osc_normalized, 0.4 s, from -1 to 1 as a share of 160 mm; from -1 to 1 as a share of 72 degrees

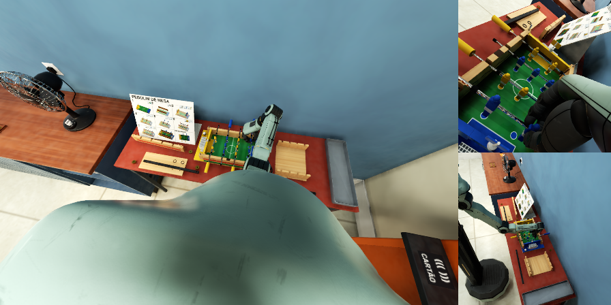R 642 72 109, 4 -17 -98, -15 97 -17, 6, tips 20 44 148, 31 70 150, 8 69 150, -13 49 70. Base. Head 20 62. Camera 90 22 945, 44 16 -88, 34 -94 0

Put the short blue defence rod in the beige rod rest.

[-0.001, 0.005, 0.054, 0.000, 0.000, 0.000, 1.00, 0.000, 0.006, 0.000, 0.000, -0.007, 0.000, 0.000, 0.000, 0.000, 0.000, 0.013, -0.005, 0.000, 0.000, 0.000, 0.000, 0.000]
